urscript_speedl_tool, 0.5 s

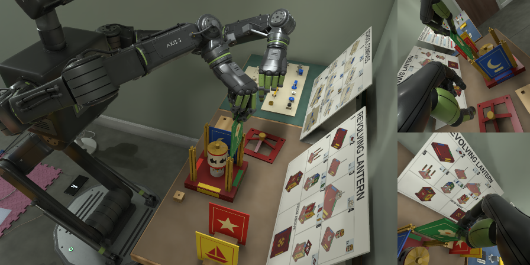R 90 504 648, -7 96 -26, 84 -8 -54, 0, tips 15 40 125, 23 51 126, 6 54 125, -10 43 56, -22 42 51. L 184 559 826, -7 98 -20, 31 21 93, 22, tips 15 -21 124, 15 -73 125, 7 -43 74, -10 -40 66, -22 -39 59. Base. Camera 1540, -2 65 76, 100 2 0

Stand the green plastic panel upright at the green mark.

speedl(in_tool([0.008, -0.004, 0.029, 0.00, 0.00, 0.00]), a=5) # right
rq_move(254) # right
set_thumb([0.002, 0.002, -0.002]) # right
set_index([0.000, 0.000, 0.000]) # right
set_middle([0.000, 0.000, 0.000]) # right
set_ring([0.000, 0.000, 0.000]) # right
set_little([0.000, 0.000, 0.000]) # right
speedl(in_tool([0.000, 0.000, 0.000, 0.00, 0.00, 0.00]), a=5) # left
rq_move(196) # left
set_thumb([0.000, 0.000, 0.000]) # left
set_index([0.000, 0.000, 0.000]) # left
set_middle([0.000, 0.000, 0.000]) # left
set_ring([0.000, 0.000, 0.000]) # left
set_little([0.000, 0.000, 0.000]) # left
set_base([0.000, 0.000, 0.000])
